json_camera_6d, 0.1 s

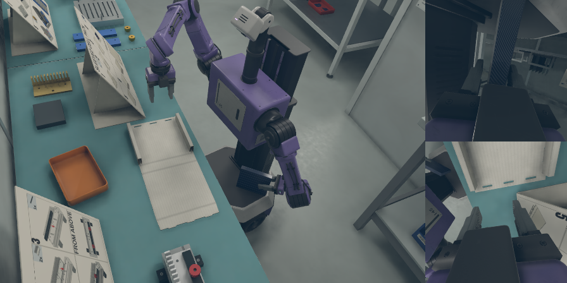R -189 -166 1256, -9 65 75, -93 22 -31, 61. L 260 216 1811, -92 -10 37, -33 69 -64, 48. Base. Camera 1820, 10 -65 -75
{"right": {"position": [-0.189, -0.166, 1.256], "rotation": [0.367, 0.722, -0.586, -0.926, 0.221, -0.306], "gripper": 0.061}, "left": {"position": [0.260, 0.216, 1.811], "rotation": [0.195, 0.718, 0.668, -0.331, 0.689, -0.645], "gripper": 0.048}, "base": [0.000, 0.000, 0.000]}

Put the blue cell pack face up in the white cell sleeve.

{"right": {"position": [-0.189, -0.166, 1.257], "rotation": [0.367, 0.722, -0.586, -0.926, 0.222, -0.306], "gripper": 0.061}, "left": {"position": [0.253, 0.215, 1.814], "rotation": [0.196, 0.719, 0.667, -0.331, 0.689, -0.645], "gripper": 0.048}, "base": [0.000, 0.000, 0.000]}
